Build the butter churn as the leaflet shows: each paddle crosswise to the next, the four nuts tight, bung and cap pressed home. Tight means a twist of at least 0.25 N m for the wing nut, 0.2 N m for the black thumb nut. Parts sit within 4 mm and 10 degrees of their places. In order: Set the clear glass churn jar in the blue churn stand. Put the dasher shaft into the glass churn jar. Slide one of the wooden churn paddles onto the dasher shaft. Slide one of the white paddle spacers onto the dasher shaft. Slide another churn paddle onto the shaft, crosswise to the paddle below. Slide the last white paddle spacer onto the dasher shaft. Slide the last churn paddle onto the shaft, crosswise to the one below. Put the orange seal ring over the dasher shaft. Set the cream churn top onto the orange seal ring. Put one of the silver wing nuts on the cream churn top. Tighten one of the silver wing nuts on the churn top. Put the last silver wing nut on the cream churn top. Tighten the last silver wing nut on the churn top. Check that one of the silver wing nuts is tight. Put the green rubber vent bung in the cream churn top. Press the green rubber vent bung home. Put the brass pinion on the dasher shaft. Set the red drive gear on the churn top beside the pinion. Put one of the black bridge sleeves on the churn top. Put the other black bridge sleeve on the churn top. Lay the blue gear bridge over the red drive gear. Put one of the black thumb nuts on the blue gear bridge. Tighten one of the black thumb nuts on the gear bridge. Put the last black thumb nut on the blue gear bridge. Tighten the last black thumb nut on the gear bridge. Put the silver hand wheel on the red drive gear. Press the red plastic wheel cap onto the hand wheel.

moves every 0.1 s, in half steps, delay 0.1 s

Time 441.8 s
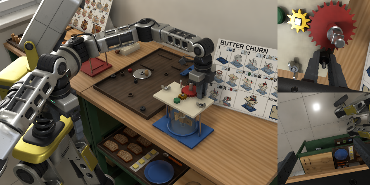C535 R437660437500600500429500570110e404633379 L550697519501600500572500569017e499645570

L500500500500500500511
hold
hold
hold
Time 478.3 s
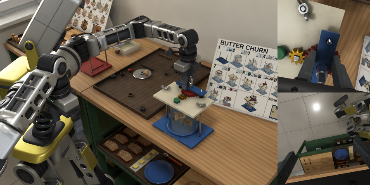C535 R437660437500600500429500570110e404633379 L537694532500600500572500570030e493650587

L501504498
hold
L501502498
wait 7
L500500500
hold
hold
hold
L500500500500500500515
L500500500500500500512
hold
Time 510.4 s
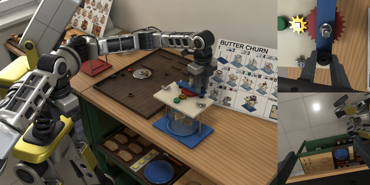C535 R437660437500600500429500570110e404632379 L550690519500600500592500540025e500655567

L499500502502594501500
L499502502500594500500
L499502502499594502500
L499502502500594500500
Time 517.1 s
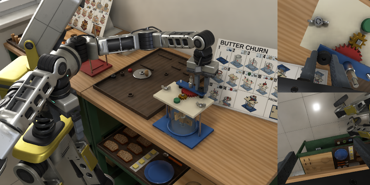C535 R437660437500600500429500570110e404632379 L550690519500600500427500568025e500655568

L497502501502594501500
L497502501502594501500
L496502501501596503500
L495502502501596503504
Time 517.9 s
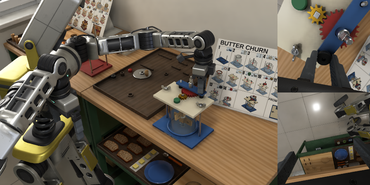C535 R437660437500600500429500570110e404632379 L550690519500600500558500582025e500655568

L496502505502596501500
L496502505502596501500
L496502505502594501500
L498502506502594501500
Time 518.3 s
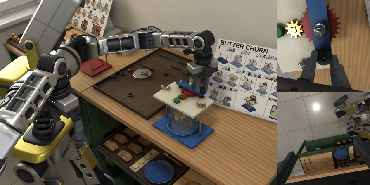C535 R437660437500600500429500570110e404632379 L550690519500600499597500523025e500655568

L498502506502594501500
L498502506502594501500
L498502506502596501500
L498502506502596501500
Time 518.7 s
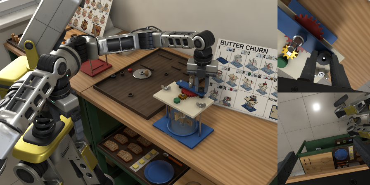C535 R437660437500600500429500570110e404632379 L549690519500600500588500453025e500655568

L501502504502594501500
L501502504502594501500
L501502504500594500500
L501502504500594500500
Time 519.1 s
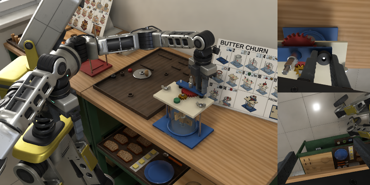C535 R437660437500600500429500570110e404632379 L549690519500600500536500407025e500655568

L501502504500594500500
L501502504500588500500
L501502503500556500500
hold
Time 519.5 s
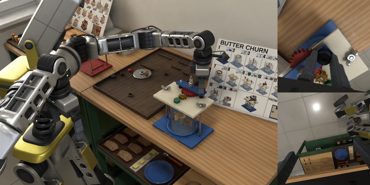C535 R437660437500600500429500570110e404632379 L549690519500600500477500403025e500654568

hold
hold
L500500500500500500515
L500500500500500500509
hold
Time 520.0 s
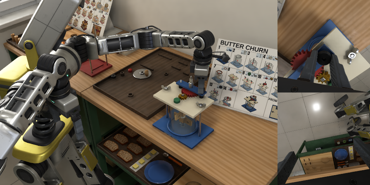C535 R437660437500600500429500570110e404632379 L549690519500600500476500403040e500654568

hold
L500500500500494500500
L501500503500484500500
L501500503500460500500
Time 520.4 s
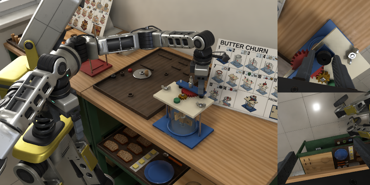C535 R437660437500600500429500570110e404632379 L549690519500600500480500402034e500654568

L500500500500428500500
L499500497500408500500
L499500497500402500500
L500502500502402501500
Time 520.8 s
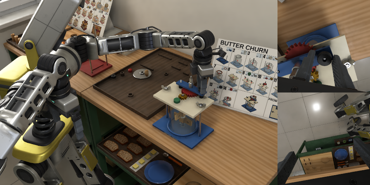C535 R437660437500600500429500570110e404632379 L549690519500600500536500407034e500656567

L499502502502402501500e500500500
L500500500500400500500
L502498501501400498500e501488504
L500500500500402500500
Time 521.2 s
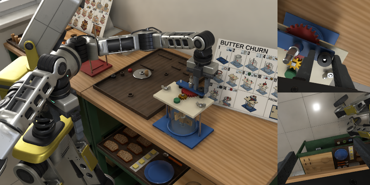C535 R437660437500600500429500570110e404633379 L549690519500600500590500457034e500655568

L500500500500402500500
L500500500500402500500
L500500500500402500500e500500500
L499502502500400500500
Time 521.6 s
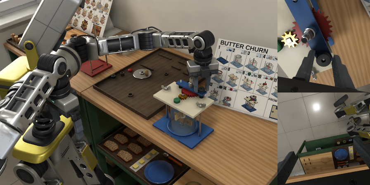C535 R437660437500600500429500570110e404632379 L549690519500600500595500531034e500655568

L499502502500400500500
L500500500500402500500
L501500498500402500500e501500498
L500500500500402500500e501486504
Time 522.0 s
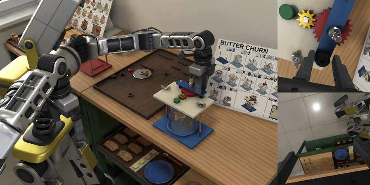C535 R437660437500600500429500570110e404632379 L549690519500600500548500588034e500656567

L500498500500402500500
L498500499500400500500
L501502498500400500500
L502502501500402500500e501502498
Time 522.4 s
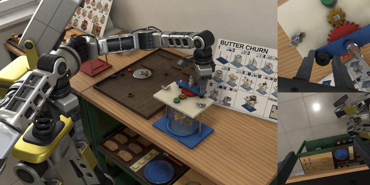C535 R437660437500600500429500570110e404632379 L549691519500600500474500596034e500656567

L500500500500402500500
L500500500500402500500
L500500500500402500500e499500502
L500498500500400500500
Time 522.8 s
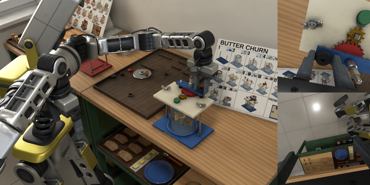C535 R437660437500600500429500570110e404632379 L549691519500600500415500552034e500656567

L500498500500400500500e501488503
L500500500500424500500
L502500501500464500500
hold
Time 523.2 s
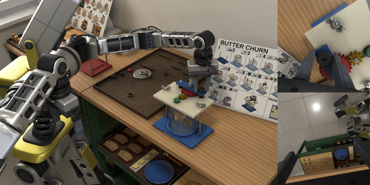C535 R437660437500600500429500570110e404632379 L549690519500600500400500492034e500655568

L500500500
hold
L500500500500500500495
L500500500
L500500500500500500495
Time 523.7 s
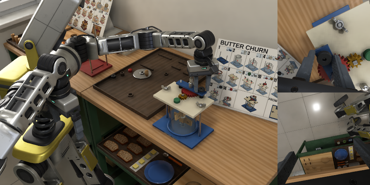C535 R437660437500600500429500570110e404632379 L550690519500600500400500491029e500655567

hold
L502500501500500500495
hold
L502500501501500498495
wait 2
L502500501500508500500
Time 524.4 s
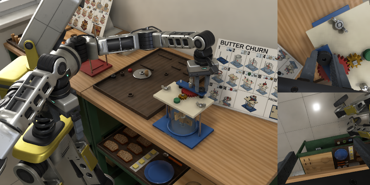C535 R437660437500600500429500570110e404632379 L549690519500600500400500491025e500655568

L502500501500540500500
L500502500500574500500
L500502500500592500500
L500502500500594500500
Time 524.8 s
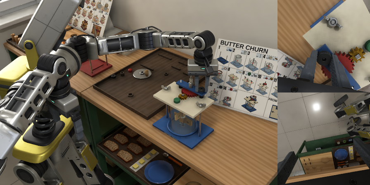C535 R437660437500600500429500570110e404632379 L550690519500600500404500530025e500655567

L500502500500594500500
L500502500500594500500
L499502502500594500500
L499502502500594500500
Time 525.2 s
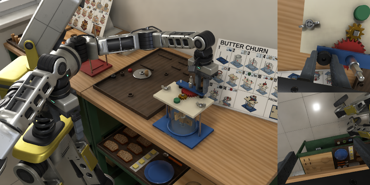C535 R437660437500600500429500570110e404632379 L550690519500600500448500585025e500655567

L499502502499594502500
L499502502499594502500
L499502502500594500500
L499502504500592500500
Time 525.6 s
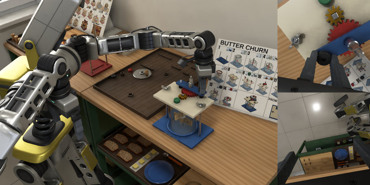C535 R437660437500600500429500570110e404632379 L550690519500600500518500598025e500655567

L499502504500592500500
L499502504500594500500
L499502504502594501500
L499502504502594501500
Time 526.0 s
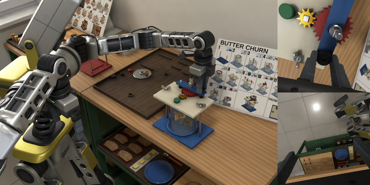C535 R437660437500600500429500570110e404632379 L550691519500600500578500563025e500655568

L501502504502594501500
L500502506502592501500
L500502506500592500500
L500502506500594500500
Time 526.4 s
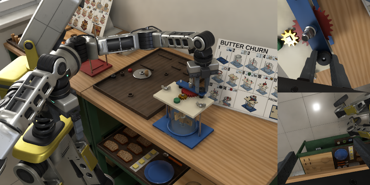C535 R437660437500600500429500570110e404632379 L549691519500600500600500496025e500655568

L501502504502594501500
L502502505502592501500
L502502505500592500500
L502502505500594500500
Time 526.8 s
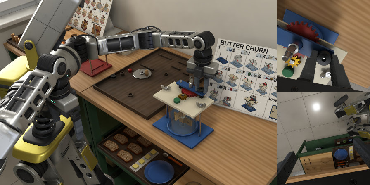C535 R437660437500600500429500570110e404632379 L549691519500600500572500431025e500655568

L502502505500594500500
L502502505501592498500
L503502503501592498500
L503502503500588500500
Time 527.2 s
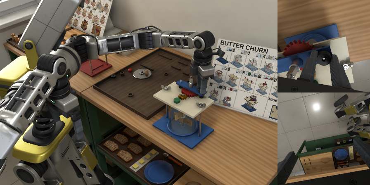C535 R437660437500600500429500570110e404632379 L549691519500600500509500400025e500654568

L503502503500554500500
L503502503500518500500
hold
hold
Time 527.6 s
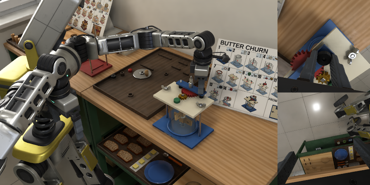C535 R437660437500600500429500570110e404632379 L549691519499600500476500403025e500654568

L502500501500500500500
hold
hold
hold
L500500500500500500500
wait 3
L500500500500500500515
L500500500500500500508
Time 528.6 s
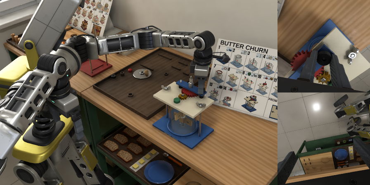C535 R437660437500600500429500570110e404632379 L549691519499600500475500403027e500654568

hold
hold
hold
L502500501500492500500
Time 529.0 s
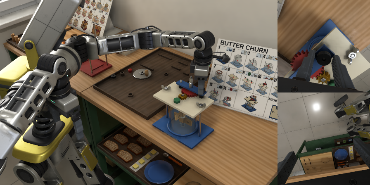C535 R437660437500600500429500570110e404632379 L549691519499600500475500403033e500654568

L502500501501480498500
L501500503501454498500
L501500503500420500500
L500500500500402500500
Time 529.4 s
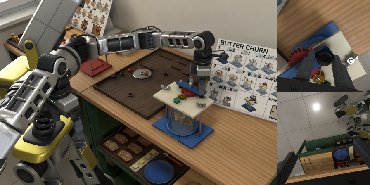C535 R437660437500600500429500570110e404632379 L550691520500600500512500401033e500655568

L498500499500398500500
L498502499500396500500
L500502500500396500500e499500502
L500500500502424501500
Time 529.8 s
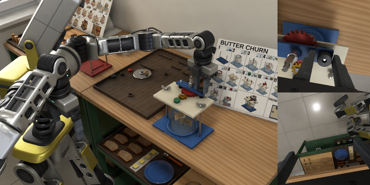C535 R437660437500600500429500570110e404632379 L549691519500600500579500439033e500656568

L500498500502466501500
L500500500
hold
L500500500500502500467
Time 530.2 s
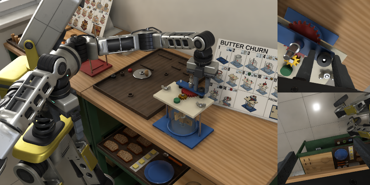C535 R437660437500600500429500570110e404632379 L549691519500600501587501451033e500656567

L500500500
L497500501500500500500
hold
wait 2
L497500501500512500500
